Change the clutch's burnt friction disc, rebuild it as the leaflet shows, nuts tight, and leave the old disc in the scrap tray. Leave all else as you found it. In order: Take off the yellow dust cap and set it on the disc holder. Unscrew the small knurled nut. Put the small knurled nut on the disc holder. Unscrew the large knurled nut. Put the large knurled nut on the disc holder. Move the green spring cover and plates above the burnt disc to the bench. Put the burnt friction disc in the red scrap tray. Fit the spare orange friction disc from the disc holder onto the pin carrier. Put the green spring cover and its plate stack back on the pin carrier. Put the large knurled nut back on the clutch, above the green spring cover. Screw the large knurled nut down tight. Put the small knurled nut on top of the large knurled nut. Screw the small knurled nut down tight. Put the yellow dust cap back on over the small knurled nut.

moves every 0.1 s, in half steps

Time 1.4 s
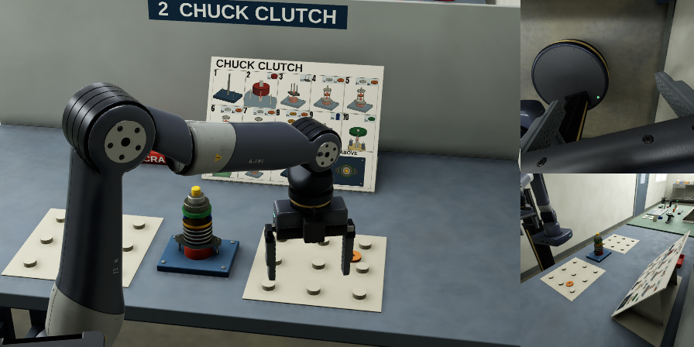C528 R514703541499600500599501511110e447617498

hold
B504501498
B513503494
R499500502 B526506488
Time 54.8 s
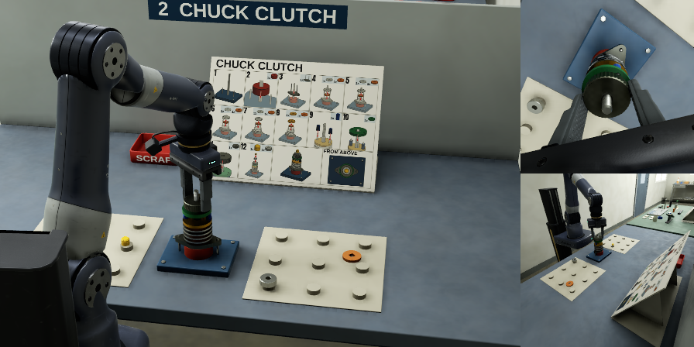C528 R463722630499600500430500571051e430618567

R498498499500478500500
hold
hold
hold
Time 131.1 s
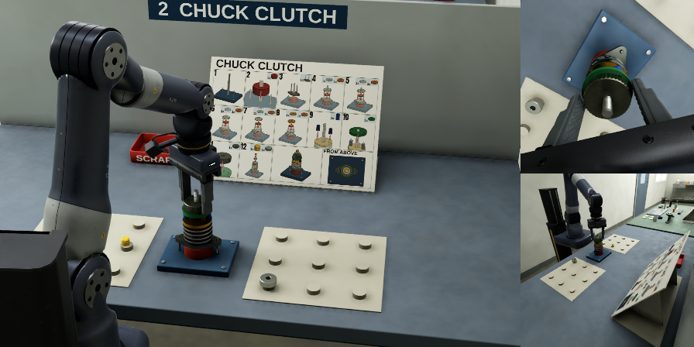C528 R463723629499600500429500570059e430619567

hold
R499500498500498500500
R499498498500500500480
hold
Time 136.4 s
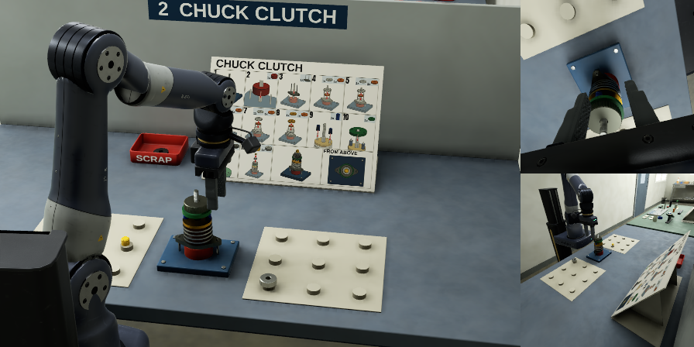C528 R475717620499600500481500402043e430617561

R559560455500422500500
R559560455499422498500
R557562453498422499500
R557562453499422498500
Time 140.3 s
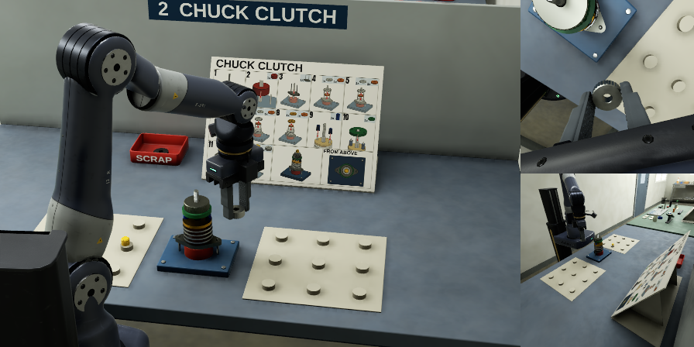C528 R482716615499600499565501576033e433618561

R432450552500412500500
R432462552501412502500
R437478548501412502500
R454500535501414502500
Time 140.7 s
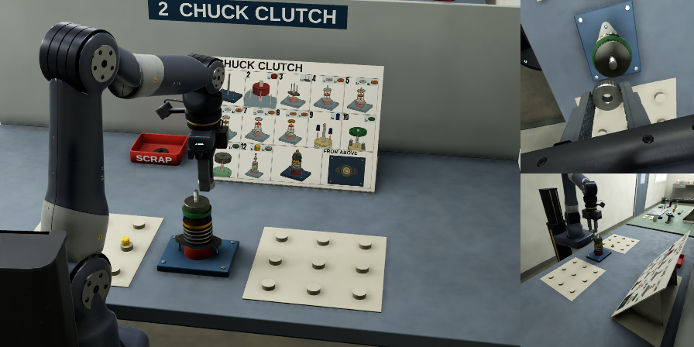C528 R467708626500600499502501600033e427617560

R471518521501412502500
R488522510500412500500
R496518501502414499500
R501514498502430499500
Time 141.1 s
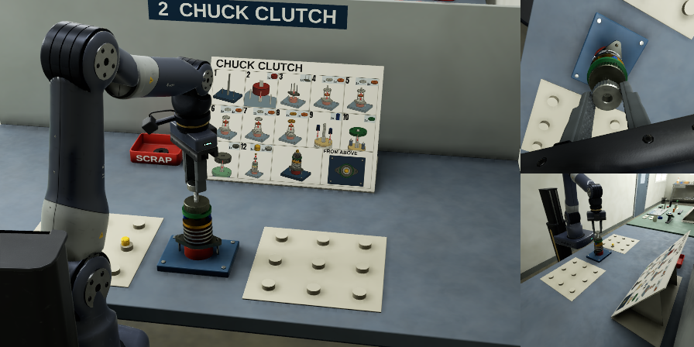C528 R463712629500600500440500580033e427617562

R501510498500450500500
R500506500500474500500
R500506500
hold
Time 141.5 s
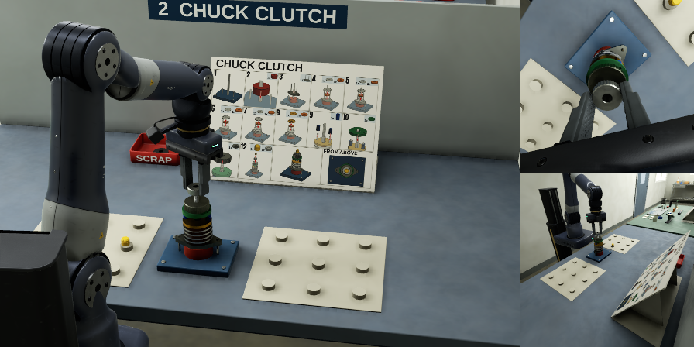C528 R463714629500600500423500564033e428617563

hold
hold
R499506498
R499512498
R500514500
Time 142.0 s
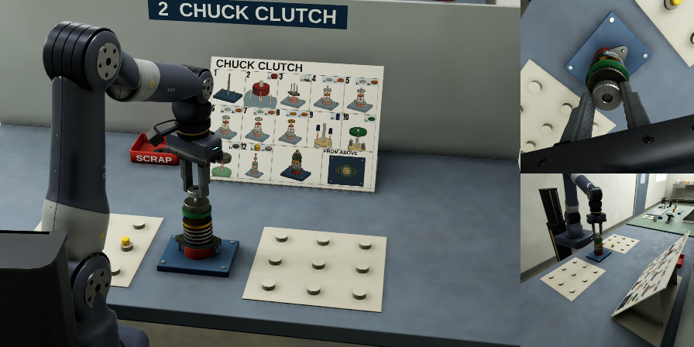C528 R463715629500600500423500564033e428618564

R500512500
R499508498
R499504498500506500500
R499502498500544500500
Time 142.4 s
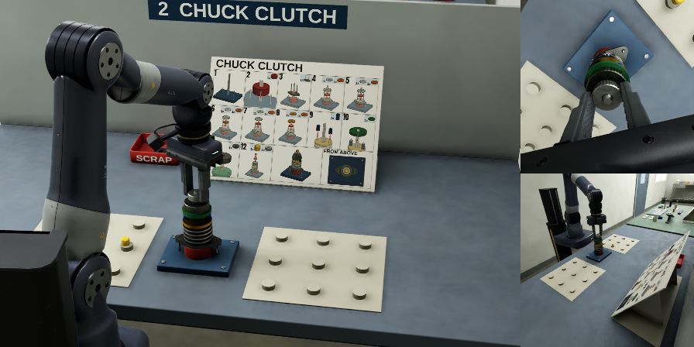C528 R463717629500600500424500565033e429618565

R499502498500584500500
R499502498500600500500
R499502498501604502500
R499502498501606502500
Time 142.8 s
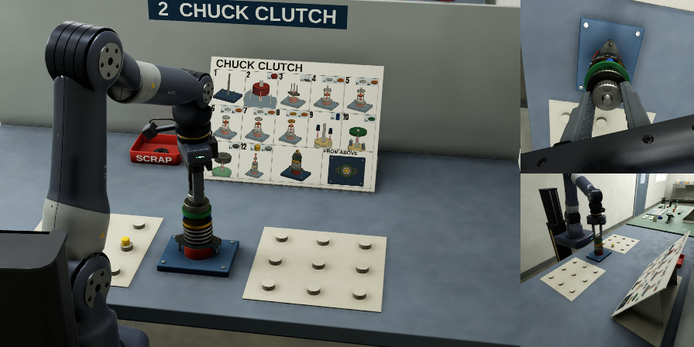C528 R463717629500600500483500599033e429618565

R499502498500606500500
R499502498500606500500
R500502500501604502500
R500502500501604502500
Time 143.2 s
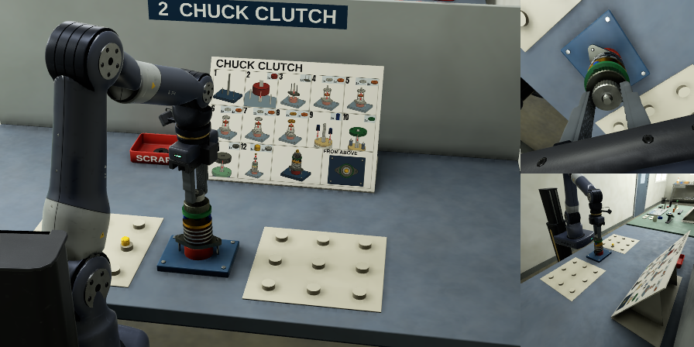C528 R463717629499600500558501582033e429618565

R500502500500606500500
R500502500500606500500
R500502500500606500500
R500502500500604500500
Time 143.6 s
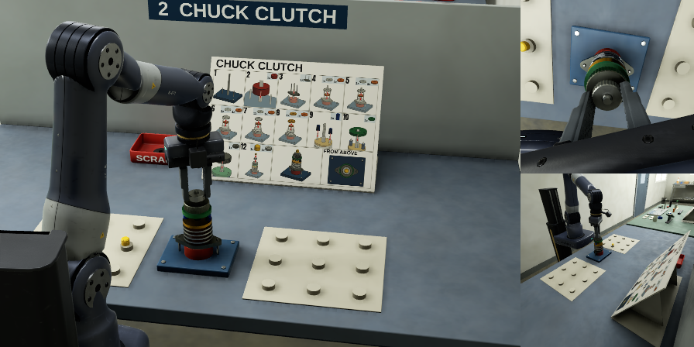C528 R463717629500600499599501516033e429618565

R500502500500604500500
R500502500500606500500
R500502500500604500500
R500502500500606500500
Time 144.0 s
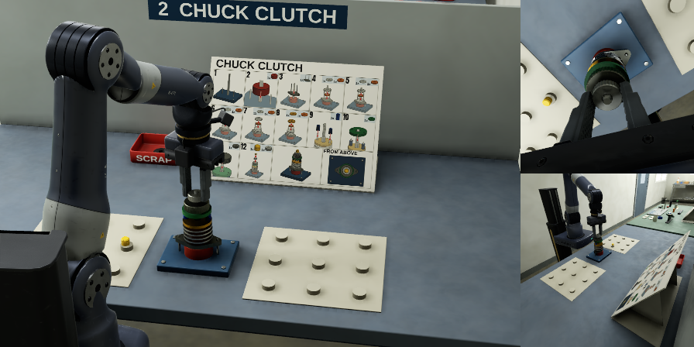C528 R463717629499600499581500442033e429618565

R502502499500604500500
R502502499500606500500
R502502499500606500500
R502502499500606500500
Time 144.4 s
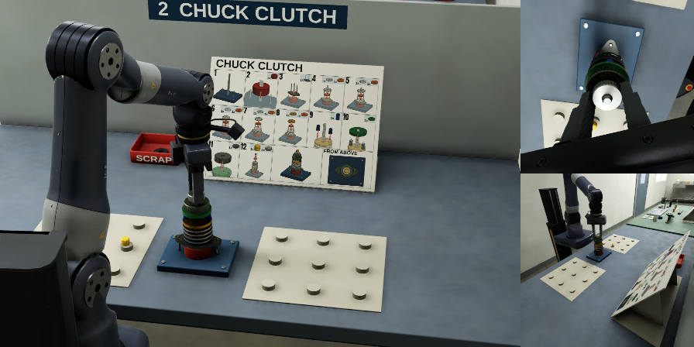C528 R463717629499600499517500401033e429618565

R502502499500606500500
R501502498500604500500
R501502498500604500500
R501502498500604500500
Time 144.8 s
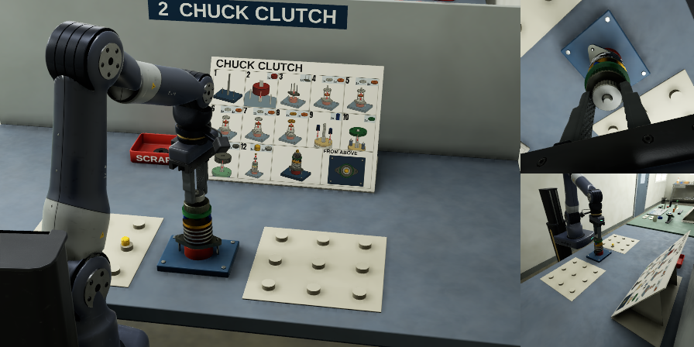C528 R463717629499600500441499419033e429618565

R501502498500604500500
R501502498500606500500
R499502498500606500500
R499502498500604500500
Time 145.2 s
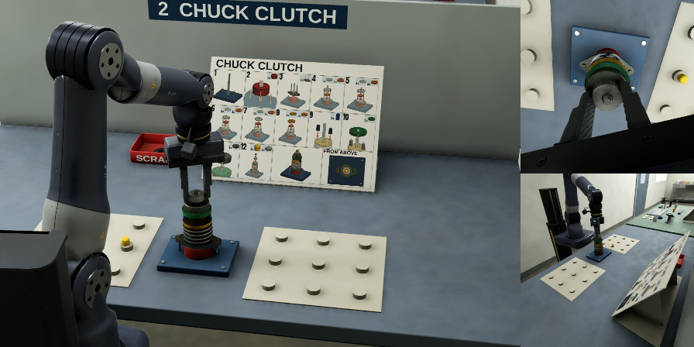C528 R463718629499600500401499485033e429618565

R499502498500596500510
R499502498500562500508
hold
hold
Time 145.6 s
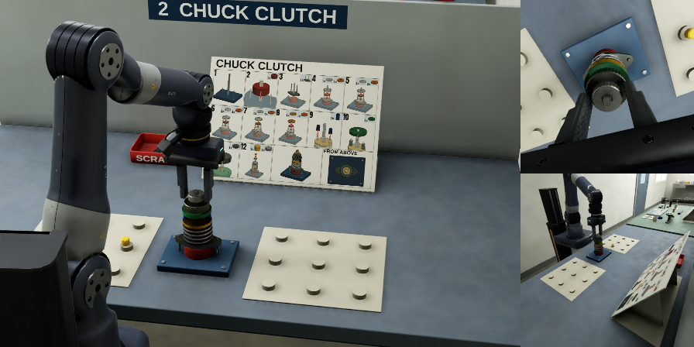C528 R463718629499600500405499530041e429618565

R502500499500500500500
hold
hold
hold
R499500498500454500500
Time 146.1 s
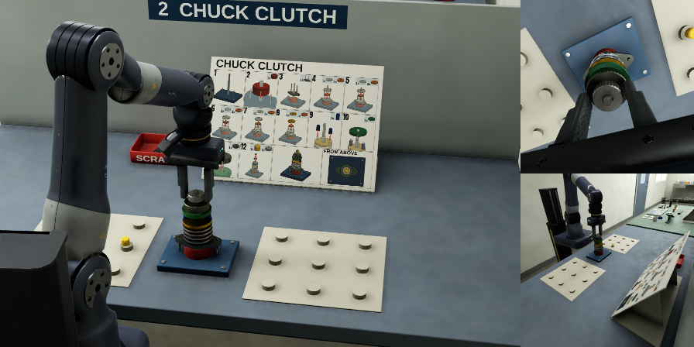C528 R463718629499600500405500530041e429618565

R499500498500408500500
R500498500500394500500
R500498500500394500500
R500500500500392500500
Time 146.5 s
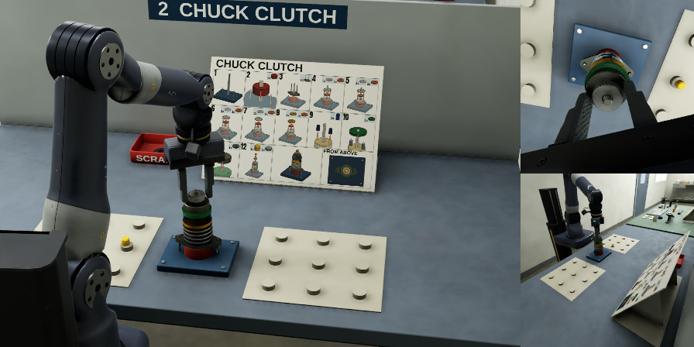C528 R463718629499600499409499458041e429618565

R499500498500390500500
R499500498500390500500
R500500500500390500500
R500500500500392500500
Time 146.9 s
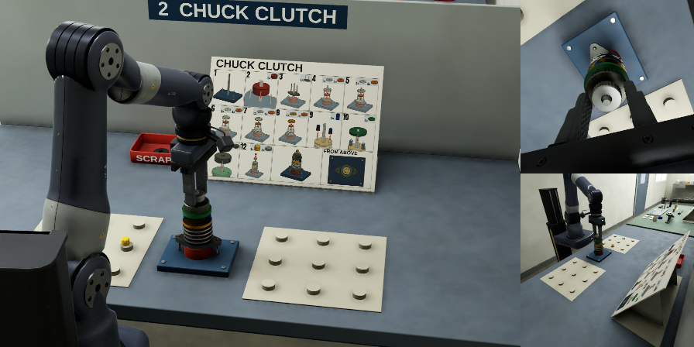C528 R463718629500600500470499404041e429618565

R500498500500392500500
R499498498500392500500
R501500498500390500500
R502500499500392500500
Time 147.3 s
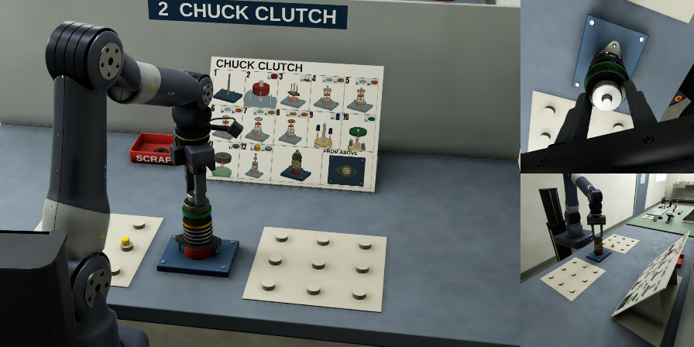C528 R463718629500600500550500413041e429618565

R500500500500390500500
R500500500500392500500
R499498498500392500500
R499498498500392500500
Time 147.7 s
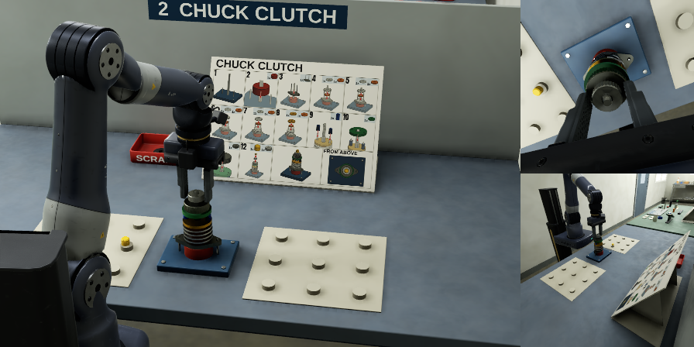C528 R463718629499600500598501478041e429618565

R500500500500390500500
R500500500500390500500
R500500500500390500500
R501500498499392498500
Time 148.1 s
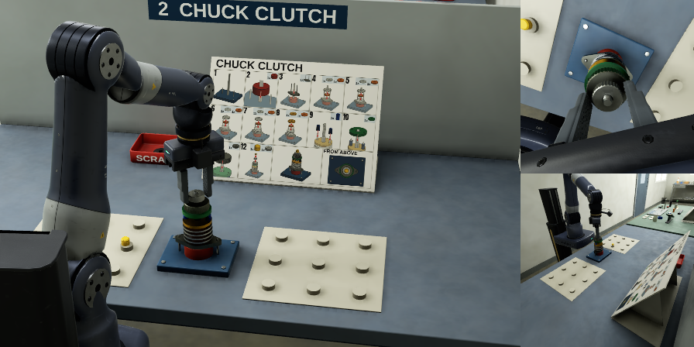C528 R463718629499600500582501558041e429618565

R501500498499400498500
R500498500500438500500
hold
hold
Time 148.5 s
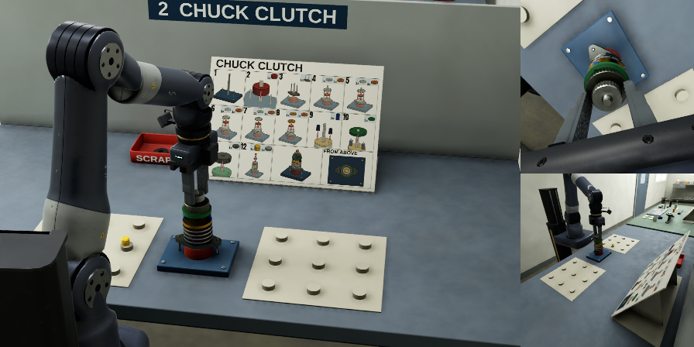C528 R463718629499600500546501589041e429618565

R499500498500500500480
hold
hold
hold
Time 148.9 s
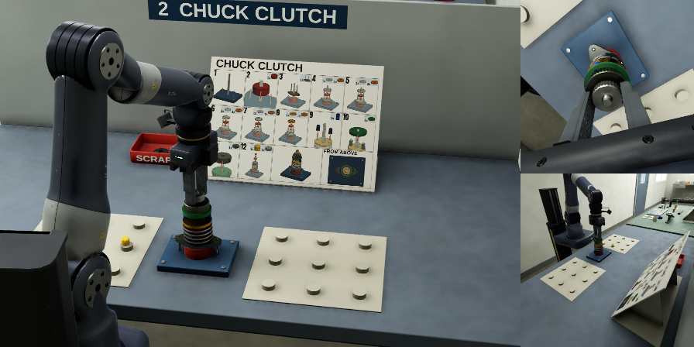C528 R463718629499600500546501589033e429618565

R499500498500508500500
R499500498500546500500
R499500498500586500500
R499500498500604500500
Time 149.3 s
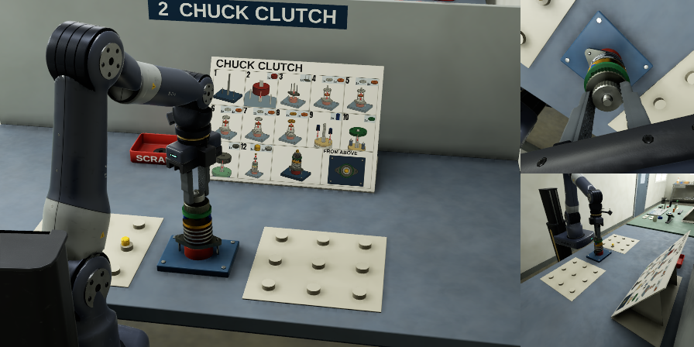C528 R463718629499600500566501575033e429618565

R499500498500608500500
R499500498500608500500
R499500498500608500500
R499500498500608500500
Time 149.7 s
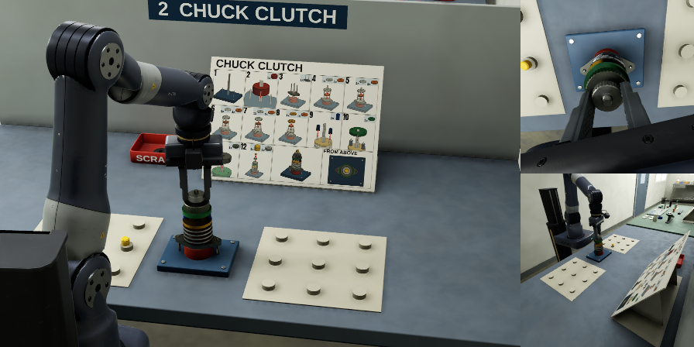C528 R463718629499600500600501494033e429618565

R499500498500610500500
R499500498500608500500
R499500498500608500500
R499500498500610500500
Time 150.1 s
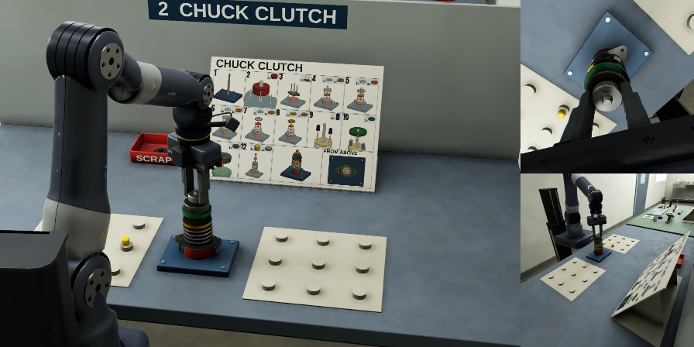C528 R463718629499600500562500422033e429618565

R499500498500608500500
R499500498500608500500
R499500498500608500500
R499500498500610500500
